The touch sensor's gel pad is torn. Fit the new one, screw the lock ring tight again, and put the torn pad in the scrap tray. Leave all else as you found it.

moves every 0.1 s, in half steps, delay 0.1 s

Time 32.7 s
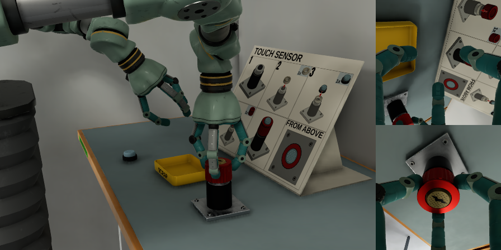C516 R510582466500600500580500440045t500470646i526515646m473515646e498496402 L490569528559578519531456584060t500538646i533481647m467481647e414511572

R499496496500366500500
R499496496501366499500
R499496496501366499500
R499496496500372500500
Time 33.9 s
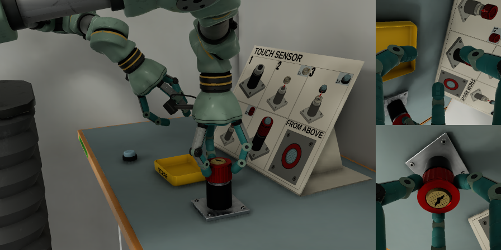C516 R510582466500600500572500569045t500470646i526515646m473516646e498494403 L490569528559578519531456584060t500538646i533481647m467481647e414511572

R499496496500558500500t500498500i501501500m498501500
R499498496500586500500t500497500i502502500m497501500
R499498496500610500500t500497500i502502500m496502500
R497498497500628500500t500494500i505504499m495502500
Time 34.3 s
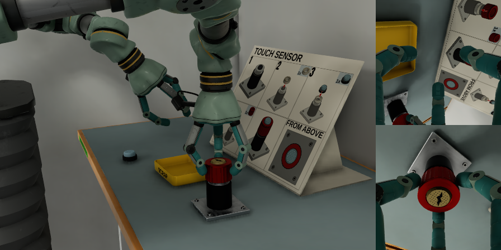C516 R510582466500600500594500534051t500467646i530517647m471517646e498494402 L490569528559578519531456584060t500538646i533481647m467481647e414511572

R497498497500632500500i505503500m496502500
R497498497500634500500
R499498499500634500500
R499498499500634500500
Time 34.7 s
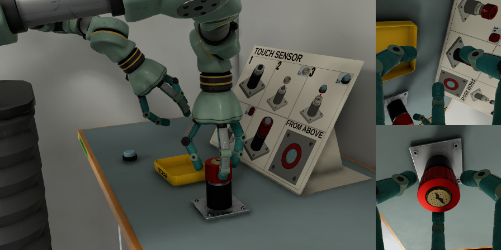C516 R510582466500600500590500455062t500461646i534520647m466519646e498496402 L490569528559578519531456584060t500538646i533481647m467481647e414511572

R499498499500634500500
R497496497500634500500
R497496497500634500500
R497498497500634500500
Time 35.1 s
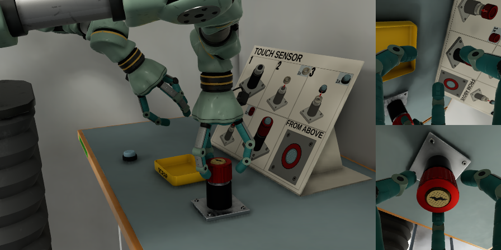C516 R510582466500600500527500404062t500461646i534520647m466519646e499498401 L490569528559578519531456584060t500538646i533481647m467481647e414511572

R497498497500634500500
R499498499500634500500
R497498497500634500500
R500498497500634500500
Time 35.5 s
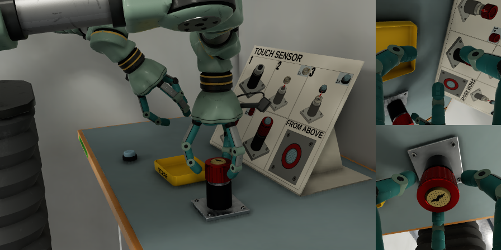C516 R510582466500600500448500415062t500461646i534520647m466519646e499500400 L490569528559578519531456584060t500538646i533481647m467481647e414511572

R499498496500634500500e501512499
R499496499500634500500
R497498497500634500500
R497498497500634500500
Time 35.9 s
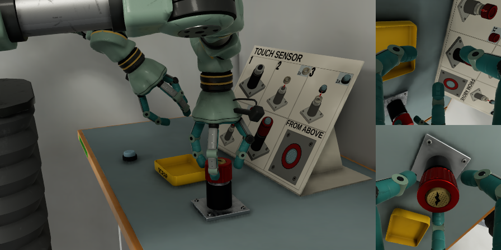C516 R510582466500600500402500481062t500461646i534520647m466519646e499502399 L490569528559578519531456584060t500538646i533481647m467481647e414510572

R497498497500636500500
R499498499500634500500
R499498499500634500500
R499496499500634500500
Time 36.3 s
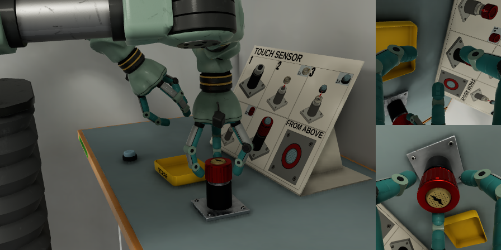C516 R510582466500600500420500560062t500461646i534520647m466519646e500506398 L490569528559578519531456584060t500538646i533481647m467481647e414510572

R497498497500628500500
R497498497500588500500
R497498497501544501500
hold
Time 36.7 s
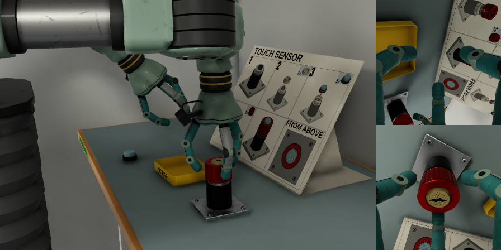C516 R510582466500600500476500597062t500461646i534520647m466519646e500509397 L490569528559578519531456584060t500538646i533481647m467481647e414510572

R500496497500502500500
hold
R499496499500498500500t500503500i496498500m503498500
R497498497500490500500t500510500i490494500m509495500
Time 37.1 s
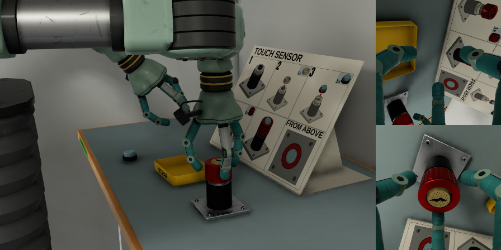C516 R510582466500600500478500598062t500461646i534520647m466519646e500510397 L490569528559578519531456584060t500538646i533481647m467481647e414510572

R497498497500480500500t500505499i492495498m508496498
R497498497500476500500t500501500i498499500m502499500
R499498499500474500500t500501500i498499499m502499499
R497496497500468500500t500511498i486492496m514493496
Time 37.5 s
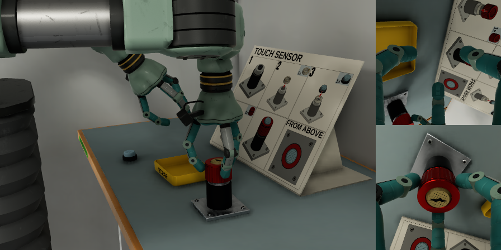C516 R510582466500600500467500595050t500466646i528517646m471516646e500509397 L490569528559578519531456584060t500538646i533481647m467481647e414510572

R499496496500458500500t500520494i475485489m524486490
R499496496501428499500t500523491i471482484m529484485
R497496497501400499500
R497496497501378499500
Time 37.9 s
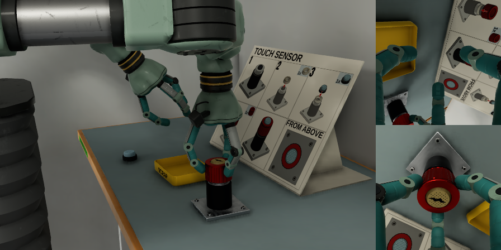C516 R510582466500600500438500579045t500470646i525517646m473515646e500508398 L490569528559578519531456584060t500538646i533481647m467481647e414510572

R497496497500368500500i473481485
R499496499500364500500
R499496499500364500500m529486485
R497496497501366499500
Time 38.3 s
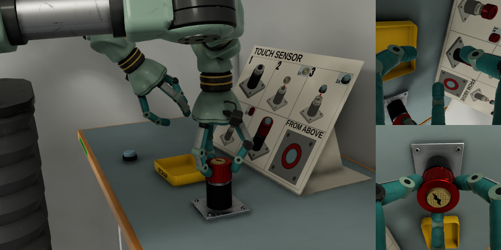C516 R510582466500600500401500510045t500470646i525516646m473514646e499504399 L490569528559578519531456584060t500538646i533481647m467481647e414510572

R497496497501366499500
R497496497500366500500
R497496497500364500500
R497496497500364500500
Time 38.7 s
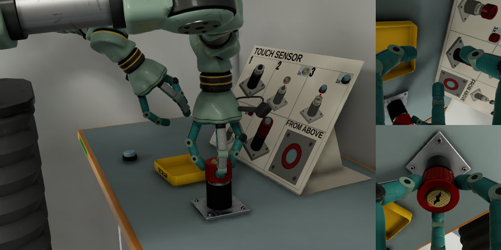C516 R510582466500600500425500433045t500469646i526516646m473515646e499501399 L490569528559578519531456584060t500538646i533481647m467481647e414510572

R499496496501364499500
R499496496500366500500
R497496497500366500500
R497496497500366500500
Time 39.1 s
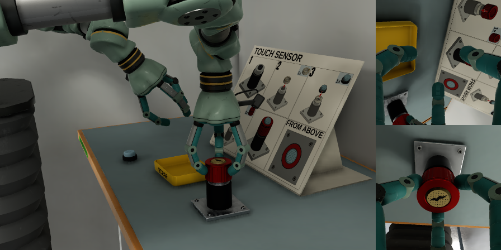C516 R510582466500600500499500400045t500469646i526516646m473515646e499498400 L490569528559578519531456584060t500538646i533481647m467481647e414510572

R497496497501364499500
R499496496501364499500
R497496497500364500500
R497496497500366500500
